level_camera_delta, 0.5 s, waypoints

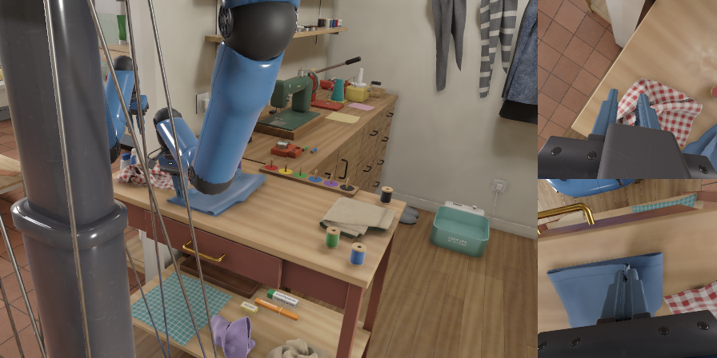R -221 560 1090, 15 99 3, -88 12 46, 4. L -416 448 1316, 2 95 31, 100 0 -5, 26. Base. Camera 1419, 3 42 91, 100 -7 0

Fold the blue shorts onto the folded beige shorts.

R495506503504500510522 L500500500500501500500 B500500500
